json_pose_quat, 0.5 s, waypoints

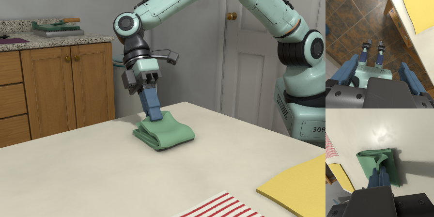R 280 -574 42, 48 33 -81, -67 -46 -58, 5. L 295 -41 252, 0 0 -100, 0 -100 0, 94. Camera 989 -483 299, -94 -9 -32, -10 99 0
{"right": {"position": [0.280, -0.574, 0.042], "rotation": [0.271, -0.842, 0.446, -0.141], "gripper": 0.005}, "left": {"position": [0.295, -0.041, 0.252], "rotation": [0.000, 1.000, 0.000, 0.000], "gripper": 0.094}}

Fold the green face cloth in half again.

{"right": {"position": [0.279, -0.575, 0.039], "rotation": [0.275, -0.841, 0.444, -0.142]}, "left": {"position": [0.295, -0.041, 0.251]}}
